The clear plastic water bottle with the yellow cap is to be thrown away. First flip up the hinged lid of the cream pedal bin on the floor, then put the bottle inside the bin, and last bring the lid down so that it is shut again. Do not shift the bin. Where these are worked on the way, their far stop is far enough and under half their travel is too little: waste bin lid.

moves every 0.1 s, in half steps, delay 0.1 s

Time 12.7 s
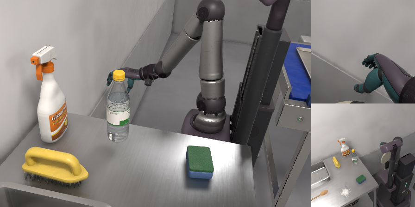C533 R470678556454588510414453518070t515504624i521589626m504589625r488590622l473589609e560574520

R462412401495510483500
R465414406495508485500
R471420412495506485500
R475430423497502486500
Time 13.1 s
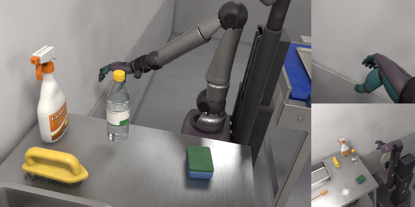C533 R464663539463592510411462524070t515504624i521589626m504589625r488590622l473589609e574573507

R479440435498500489500
R481446442497498490500
R484450445497498490500
R483440436496498488500
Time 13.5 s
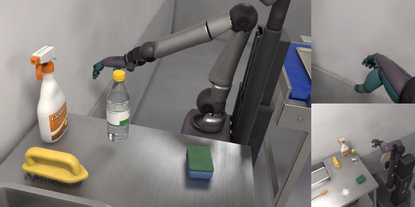C533 R461654528469595508408468525070t515504624i521589626m504589625r488590622l473589609e580574507

R483426425497496486500
R485412413495492483500
R490404407495488483500
R495398404495486483500
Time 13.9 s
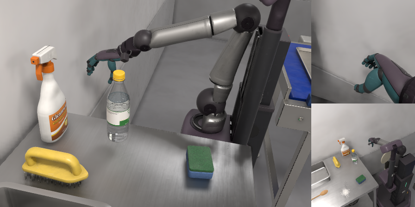C533 R458640514478597505405477522070t515504624i521589626m504589625r488590622l473589609e582574508

R499394404495484483500
R504394403497480484500
R506398402497476484500
R512400404499474487500
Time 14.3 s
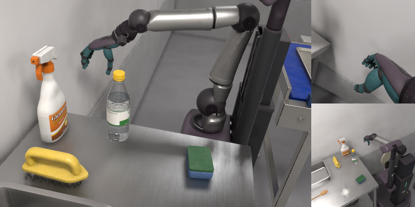C533 R459623498487599502402486512070t515504624i521589626m504589625r488590622l473589609e581574510

R520402405499472487500
R530404407500468489500
R539408406499464491500
R547414407500462496500
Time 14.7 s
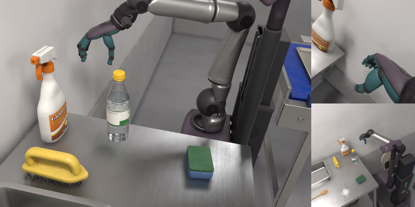C533 R463606481493600500400493494070t515504624i521589626m504589625r488590622l473589609e578573511

R553420409499460497500
R556428408498458499500
R558434402497456501500
R561442394498456506500
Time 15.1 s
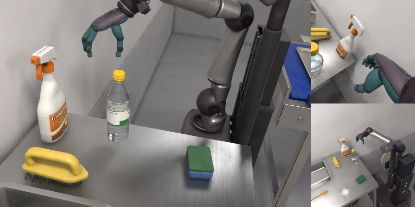C533 R472594465494600498405494470070t515504624i521589626m504589625r488590622l473589609e577573511

R565448388497454507500
R569454389495454509500
R568460393492456510500
R563470404492462510500
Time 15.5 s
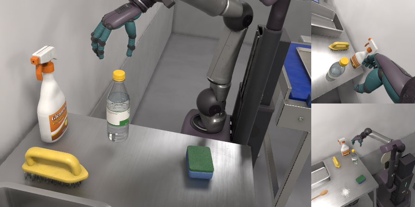C533 R484585443489599493418487444070t515504624i521589626m504589625r488590622l473589609e576573512

R553480420492468510500
R537488447493480506500
hold
hold
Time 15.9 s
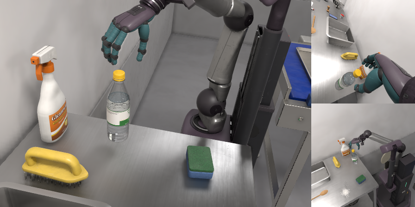C533 R490583434487599489426483435070t515504624i521589626m504589625r488590622l473589609e577573512

R502498501
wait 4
R500500504
hold
R500498506
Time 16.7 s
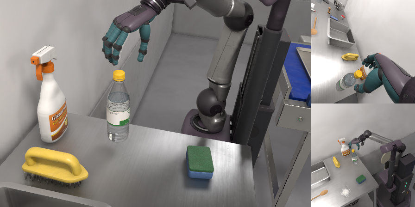C533 R490583434487599489426483435070t515504624i521589626m504589625r488590622l473589609e577573512

R500498504
hold
hold
R485524494503498497500
R471546487507498494500
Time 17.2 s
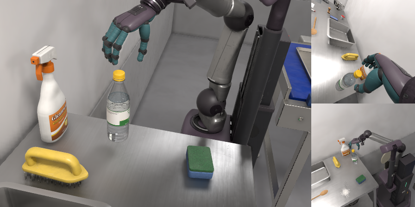C533 R490583434487599489426483435070t515504624i521589626m504589625r488590622l473589609e577573512

R469558486507500492500
R479550492
R493530497
R499514502
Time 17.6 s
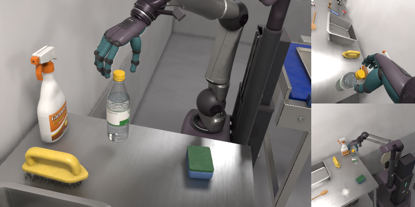C533 R485592432491599492425488435070t515504624i521589626m504589625r488590622l473589609e572573511

hold
hold
hold
R502502501t500506500i500495500m500494500r500494500l499496501
R502506501t500512500i500489500m500488500r500488500l499486501
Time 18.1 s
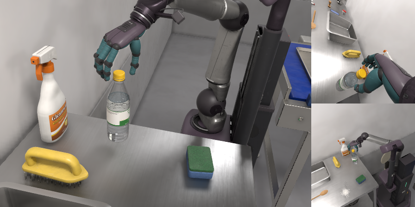C533 R485593432491599492425488435068t515505624i521588626m504588625r488589622l473588609e573573511

Rt500512500i500489500m500488500r500488500
R502504501t500511500i500489500m500488500r500488500l500490500
Rt500510500i500488500m500488500r500488500l500490499
Rt500509500i500487500m500488500r500488500l500489500
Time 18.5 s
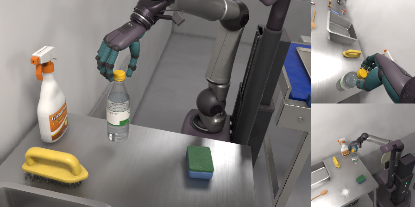C533 R485594432491599492425488435039t515520625i521574626m504572626r488573622l472573609e573573512

Rt500510500i500486500m500487500r500488500l500489500
Rt500510500i500493500m500494500r500494500l500495500
Rt500504499i500496499m500498499r500494500l500496500
R501498503t502517494i499492496m500496497
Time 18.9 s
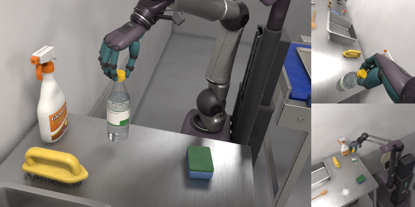C533 R485594432491599492425488435026t515525625i521565626m504565626r488562622l472563609e573573512

R503494503t503528489i499485494m500492496
R503486503t503532488i499483494m501491496
R503472503i499481494m501489496r500498500l501499500
R502462505
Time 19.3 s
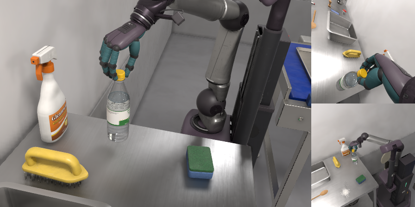C533 R485593432491599492425488435023t516527624i521565626m504566626r488559622l472561609e572573511

R503456503i499480493
R503454503l500499500
R502464501
hold
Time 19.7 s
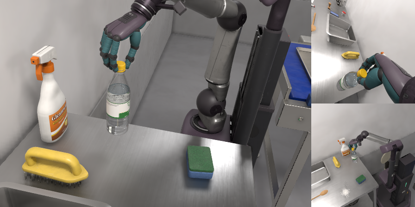C533 R486586432491599492425488435023t516527624i521565626m504565626r488558622l473560609e570573511

hold
hold
hold
hold
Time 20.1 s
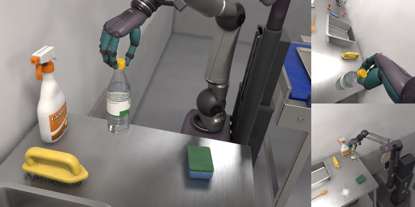C533 R485585432491599492425488435023t516527624i521565626m504565626r488558622l473560609e569573511

hold
hold
hold
hold
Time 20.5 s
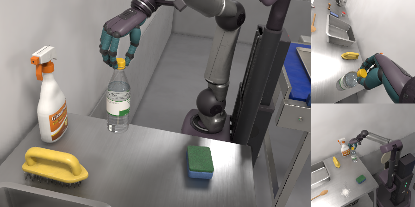C533 R485585432491599492425488435023t516527624i521565626m504565626r488558622l473560609e569573511

hold
hold
hold
hold
